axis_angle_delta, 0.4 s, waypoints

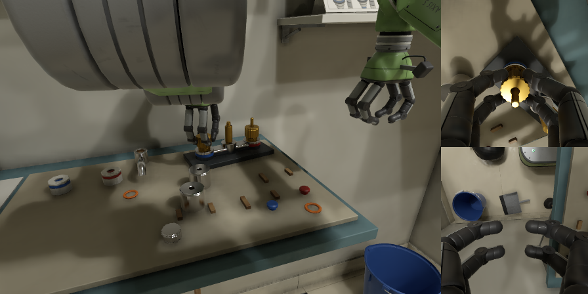R 425 -278 138, 0 0 -100, 0 100 0, 26, tips 19 -21 131, 18 21 131, -18 21 130, -18 -21 130. L 593 82 80, 0 0 -100, 83 -56 0, 17, tips 19 17 146, 18 -16 146, -18 -16 145, -18 17 146. Base. Camera -35 187 336, 89 -21 -41, -24 -97 -3

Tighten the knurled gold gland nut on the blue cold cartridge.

right position: 0.0 0.0 0.0; thumb: 0.0 -0.1 0.0; index: 0.0 0.1 0.0; middle: 0.0 0.0 0.0; ring: 0.0 0.0 0.0
left position: 0.1 0.0 0.0; rotation: 0.00 -0.03 1.00 8.6; gripper: 2.2; thumb: 0.0 0.2 0.0; index: 0.0 -0.3 0.0; middle: 0.0 -0.3 0.0; ring: 0.0 0.2 0.0
base: 0.0 0.0 0.0
